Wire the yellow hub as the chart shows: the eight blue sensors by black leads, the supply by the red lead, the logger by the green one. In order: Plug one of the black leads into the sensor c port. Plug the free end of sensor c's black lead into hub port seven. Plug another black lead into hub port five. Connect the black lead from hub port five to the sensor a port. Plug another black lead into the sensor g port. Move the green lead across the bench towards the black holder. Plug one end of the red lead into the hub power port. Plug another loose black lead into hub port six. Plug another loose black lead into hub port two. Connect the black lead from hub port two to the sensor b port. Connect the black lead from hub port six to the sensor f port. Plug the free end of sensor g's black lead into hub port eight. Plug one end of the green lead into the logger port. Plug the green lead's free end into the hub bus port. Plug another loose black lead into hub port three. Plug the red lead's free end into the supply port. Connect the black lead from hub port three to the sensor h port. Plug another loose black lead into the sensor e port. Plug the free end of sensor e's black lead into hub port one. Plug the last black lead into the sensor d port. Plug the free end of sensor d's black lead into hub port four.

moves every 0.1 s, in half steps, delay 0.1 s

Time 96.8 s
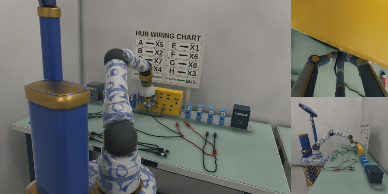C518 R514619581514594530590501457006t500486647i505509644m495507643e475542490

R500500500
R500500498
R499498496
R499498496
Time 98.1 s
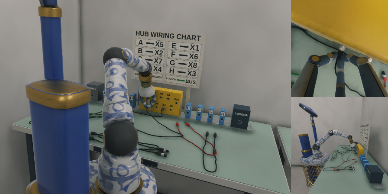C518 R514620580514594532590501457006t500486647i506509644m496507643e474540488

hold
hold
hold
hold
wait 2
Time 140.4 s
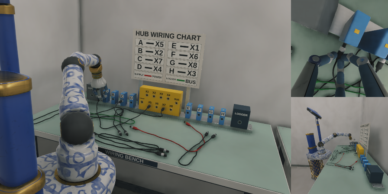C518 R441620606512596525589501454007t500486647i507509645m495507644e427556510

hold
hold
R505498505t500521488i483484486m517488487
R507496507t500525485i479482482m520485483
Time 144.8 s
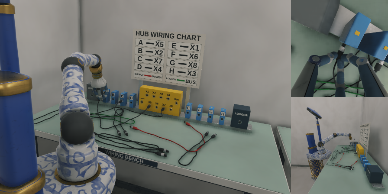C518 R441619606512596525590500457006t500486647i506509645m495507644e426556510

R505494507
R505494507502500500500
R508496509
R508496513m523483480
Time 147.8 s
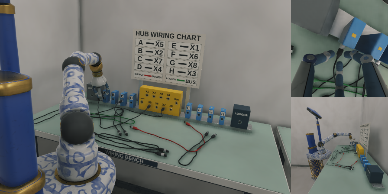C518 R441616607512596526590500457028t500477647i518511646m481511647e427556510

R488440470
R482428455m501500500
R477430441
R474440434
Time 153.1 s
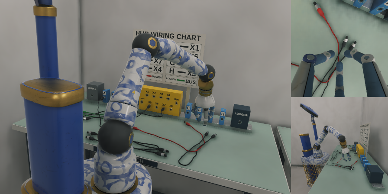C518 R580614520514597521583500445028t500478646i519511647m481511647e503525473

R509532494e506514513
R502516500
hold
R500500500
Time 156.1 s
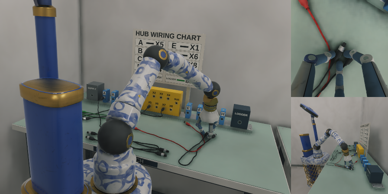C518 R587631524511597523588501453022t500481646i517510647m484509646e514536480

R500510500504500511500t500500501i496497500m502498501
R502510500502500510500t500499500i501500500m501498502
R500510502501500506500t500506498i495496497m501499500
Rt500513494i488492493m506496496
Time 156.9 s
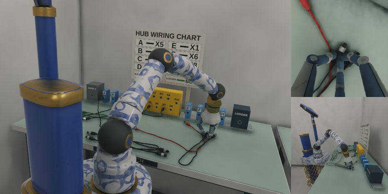C518 R587632524503597525588510453008t500484646i508508644m494506643e518538480

R502502500
R502498500
R500488500
R500474500t500516493i488490492m510491493
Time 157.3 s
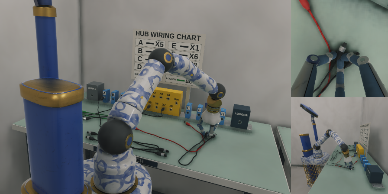C518 R587632524503597525588510453007t500484647i507508644m494506643e518538479

R500462500t500512494i492492495m506494496
R500452500
R500450500m506494496
R502454500
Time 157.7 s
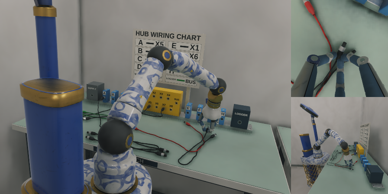C518 R587625524503597525588510453007t500484647i507508644m495506643e516535478

R500468500
R500484500
hold
hold
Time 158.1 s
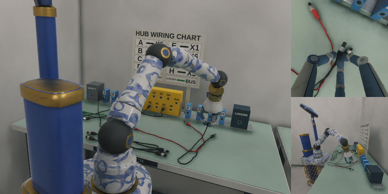C518 R587618524503597525588510453007t500484646i507508644m495506643e515533476

hold
hold
hold
hold
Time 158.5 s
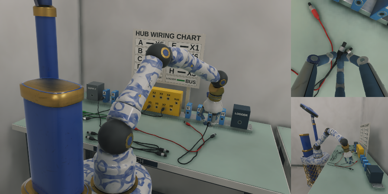C518 R587618524503597525588510453007t500484646i507508644m495506643e515533476

hold
hold
hold
hold
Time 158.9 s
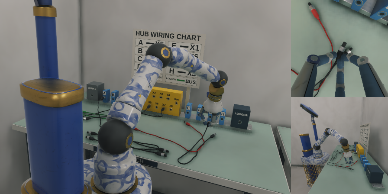C518 R587618524503597525588510453007t500484646i507508644m495506643e515533476

hold
hold
hold
hold
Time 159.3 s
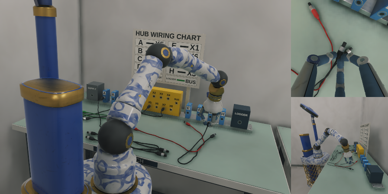C518 R587618524503597525588510453007t500484646i507508644m495506643e515533476

hold
hold
hold
hold
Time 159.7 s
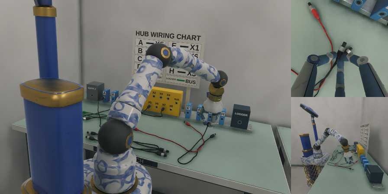C518 R587618524503597525587510453007t500484646i507508644m495506643e515533476

hold
R500486502
R501470506500500498500
R502452510501500496500
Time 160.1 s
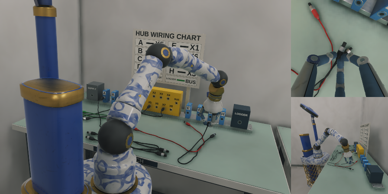C518 R587617524503597525587510453007t500484646i507508644m495506643e515533476

R503440518501498494500
R511442537499498494500
R516458556499500492500
R517510562501500492500t500512494i491491493m507493494
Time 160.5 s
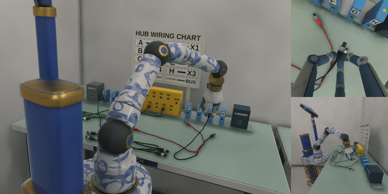C518 R589605530507597525588506453007t500484646i507508644m495506643e514533477

R514560556503498491500t500514493i489490492m509492493
R513576540501498494500t500515493i487489491m511491492
R509568527501500494500t500516492i487488490
R504548513e500522520
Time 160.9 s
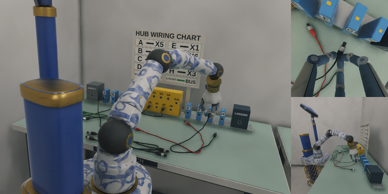C518 R592615541512596525589501454006t500485646i507508644m495506643e517542483

R501532508
R501516506t500514493i490490492m509492493
Rt500511495i493491495m506494496
hold
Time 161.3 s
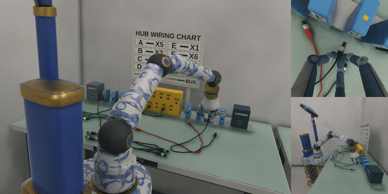C518 R593621542513596525589500454006t500485646i507508644m495506643e517544485

hold
hold
hold
Ri492492494
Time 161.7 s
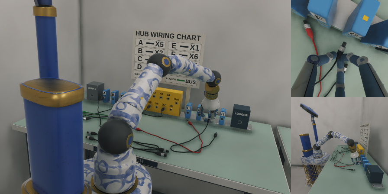C518 R593621542513596525589500454007t500484647i507508644m495506643e517544485

hold
hold
hold
hold
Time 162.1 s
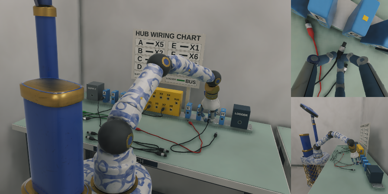C518 R593621542513596525589500454007t500484647i507508644m495506643e517544485

hold
hold
hold
hold
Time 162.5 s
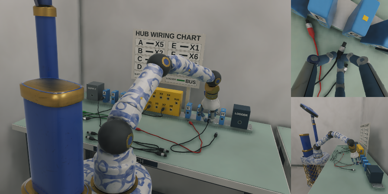C518 R593621542513596525589500454007t500484647i507508644m495506643e517544485

hold
hold
hold
hold
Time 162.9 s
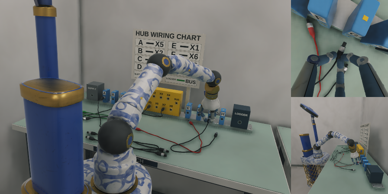C518 R593621542513596525589500454007t500484647i507508644m495506643e517544485

hold
R508498509494498503500
R513496516489498506500
R513498516491500504500
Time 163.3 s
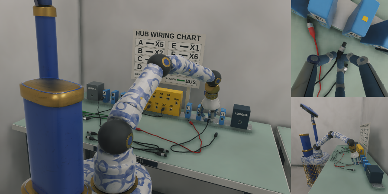C518 R593621543512596524589500454007t500484647i507508644m495506643e518545486

R508500511496500501500
R503498508
R503500508
R501500506
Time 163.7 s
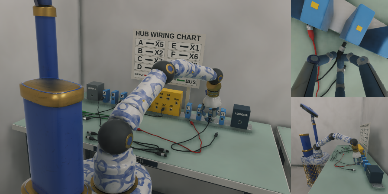C518 R595621546511597520589499455007t500484647i507508644m495506643e522551488

R501500504
R503498504
R503498506
Rt500513494i491490493m508492494
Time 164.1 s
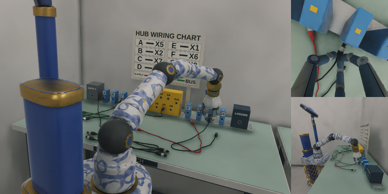C518 R595621546511597520589499455007t500484647i507508644m495506643e523552488

Rt500515493i489489492m510491493
Rt500516491i487488490m512490491
hold
hold
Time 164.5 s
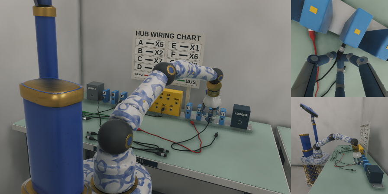C518 R595620547510597520589499455006t500485646i506508644m494506643e523552488

Rt500516492
hold
hold
R501498506
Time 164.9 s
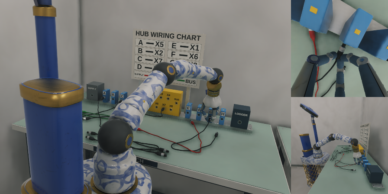C518 R595620547510597520589500455006t500485646i506508644m494506643e523552488

R503494508t500521488i482485484m518487485
Rt500522487i481484483m519486484
R503498508t500523486i480484482m520486483
Rt500523487
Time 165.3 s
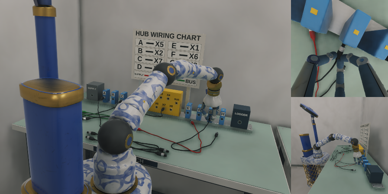C518 R595620547510598519589500455006t500485646i505508644m494506643e523553488

hold
hold
hold
hold
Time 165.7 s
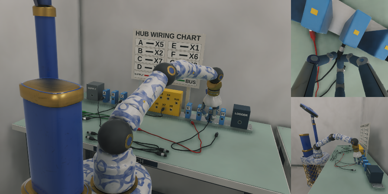C518 R595620547510598519589500455006t500485646i505508644m494506643e523553488

hold
R500502500504502499500
R497504492506502497500
R494504487508500497500
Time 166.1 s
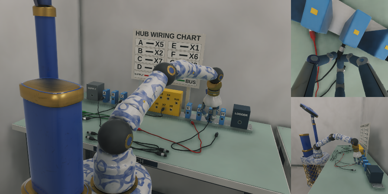C518 R595620547510597520589500455006t500485646i505508644m495506643e523552488

R491504481506500497500t500520489i483485485m517487486
R490504479506500497500t500516492i488487490m513490491
R491504481506500497500
hold
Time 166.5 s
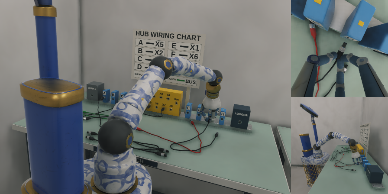C518 R594621543513596525589500454006t500485646i505509644m495506643e518544485

hold
R500500500
hold
hold
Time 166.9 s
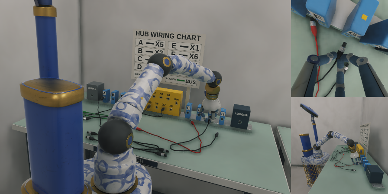C518 R593621542513596526589500454006t500485646i506508644m495506644e518543485

hold
hold
hold
hold
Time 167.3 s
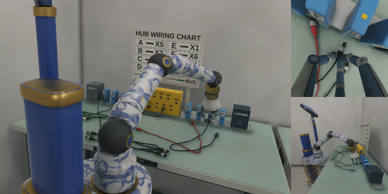C518 R593621542513596526589500454006t500485646i506508644m495506644e518543485

hold
hold
R504494511494498503500
R507492519491496506500
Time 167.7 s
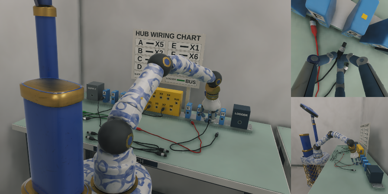C518 R593621542513596526589500454006t500485646i506508644m495506644e518544485

R507498519492496503500
R504500513
R504498509500500500500
R503500508
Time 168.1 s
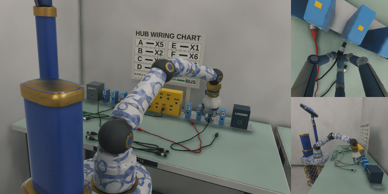C518 R594620546511597522590500456006t500485646i506508644m495506644e522550487

R503500506
R501498504
R503498504
R503498504m513490490
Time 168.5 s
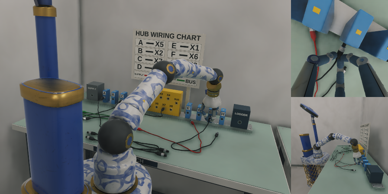C518 R595620547511597522590500456006t500485646i506508644m495506644e523551487

hold
Rt500519490i485486487m515488488
Rt500521488i482485484m518487485
Rt500523487i480483482m520486483
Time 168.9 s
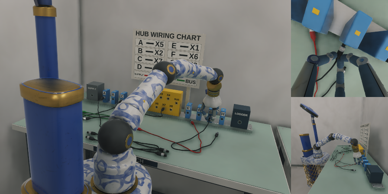C518 R595620547510597522590500456006t500485646i506508644m495506644e523551487

hold
R500500502
hold
hold
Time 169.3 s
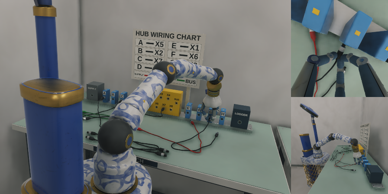C518 R595620547510597522590500456006t500486646i506508644m495506643e523551487

hold
hold
R501496504t500523486i479483481m521485482
R501494506t500524485i478482480m522484481
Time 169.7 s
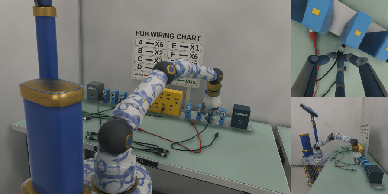C518 R595620547510597522590500456006t500486646i505508644m495506643e523551487

R503494508
R504494509
R504496511
R505496515
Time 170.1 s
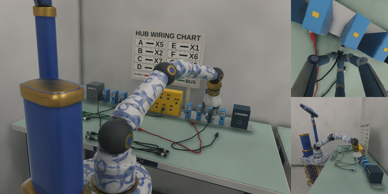C518 R595620548510597521590500456006t500486646i505509644m495506644e524552487

R505498517t500524486m522484480
R507498517m523484480
R507500515
R506498513
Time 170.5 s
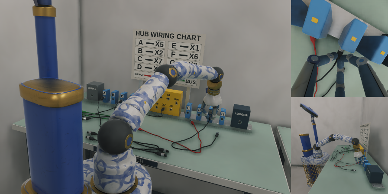C518 R596619549510597521590500456005t500486645i504509644m494506644e525555488

hold
R504498509
R501500504
R500500498
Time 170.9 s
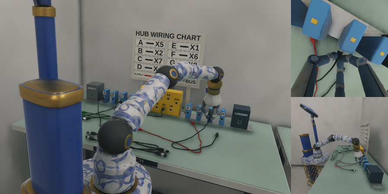C518 R596619550510597521590500457005t500486645i504509644m494506644e525555488

R499500496
R499500494
Rt500521488i481483483m521485483
Rt500518491i485485487m517488487
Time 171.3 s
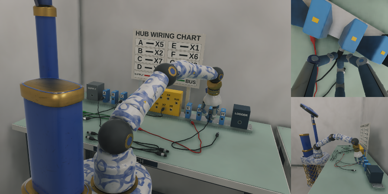C518 R596619549511597522590500456005t500486645i505509644m495506644e524553487

R499498496t500520489i482484484m519486484
Rt500523487i479482481m522485481
Rt500524485i478481479m523484479
hold
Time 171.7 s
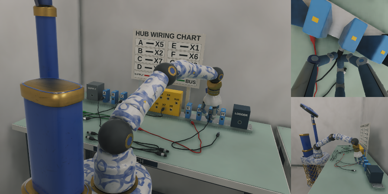C518 R596619549511597522590500456005t500486646i505509644m495506644e524553487

hold
hold
Rt500524486
hold
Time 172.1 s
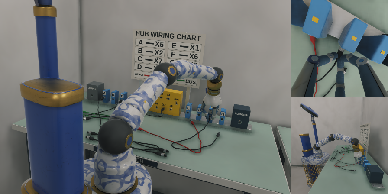C518 R596619549511597522590500456005t500487645i505509644m495506644e524553487

hold
hold
hold
hold
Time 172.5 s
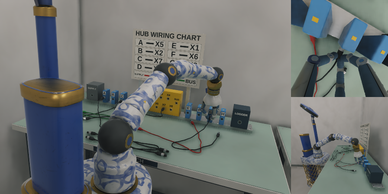C518 R596619549511597522590500456005t500487646i505509644m495506644e524553487

hold
hold
hold
hold
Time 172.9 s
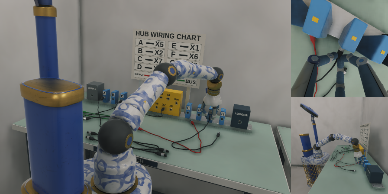C518 R596619549511597522590500456005t500487646i505509644m495506644e524553487

hold
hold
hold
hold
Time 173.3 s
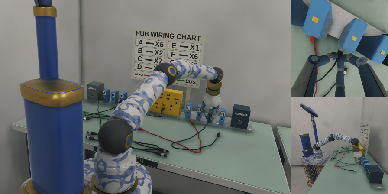C518 R596619549511597522590500456005t500487646i505509644m495506644e524553487

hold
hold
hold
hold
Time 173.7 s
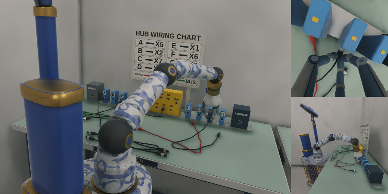C518 R596619549511597522590500456005t500487646i505509644m495506644e524553487

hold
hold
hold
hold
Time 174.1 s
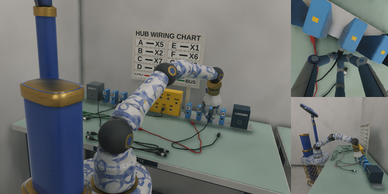C518 R596619549511597522590500456005t500487646i505509644m495506644e524553487

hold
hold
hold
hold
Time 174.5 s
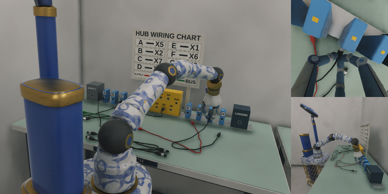C518 R596619549511597522590500456005t500487646i505509644m495506644e524553487

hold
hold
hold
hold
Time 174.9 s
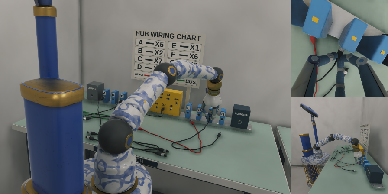C518 R596619549511597522590500456005t500487646i505509644m495506644e524553487

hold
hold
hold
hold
